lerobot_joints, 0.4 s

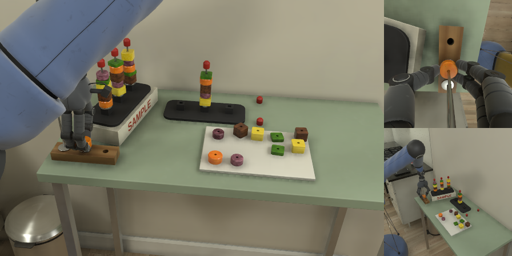R joints -41 136 35 137 -55 13 -4, 529 -281 57, -2 1 -100, -99 10 2, 27, tips 0 -26 177, 15 25 178, -15 21 178. Torso joints 605. Base. Camera -336 -565 674, 83 0 -56, 1 -100 1
{"j1.pos": -41.2, "j2.pos": 136.4, "j3.pos": 35.3, "j4.pos": 137.1, "j5.pos": -55.0, "j6.pos": 12.5, "j7.pos": -3.8, "grip.pos": 18, "thumb_x.pos": 0.0, "thumb_y.pos": -26.3, "thumb_z.pos": 176.6, "index_x.pos": 15.2, "index_y.pos": 24.6, "index_z.pos": 177.9, "middle_x.pos": -15.2, "middle_y.pos": 21.4, "middle_z.pos": 177.8, "t1.pos": 604.5, "forward.pos": 0.0, "left.pos": 0.0, "turn_left.pos": 0.0}

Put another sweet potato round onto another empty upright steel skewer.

{"j1.pos": -41.2, "j2.pos": 136.4, "j3.pos": 35.3, "j4.pos": 137.1, "j5.pos": -55.0, "j6.pos": 12.5, "j7.pos": -3.8, "grip.pos": 21, "thumb_x.pos": 0.0, "thumb_y.pos": -29.4, "thumb_z.pos": 176.9, "index_x.pos": 15.2, "index_y.pos": 27.8, "index_z.pos": 178.1, "middle_x.pos": -15.2, "middle_y.pos": 24.5, "middle_z.pos": 178.1, "t1.pos": 604.5, "forward.pos": 0.0, "left.pos": 0.0, "turn_left.pos": 0.0}
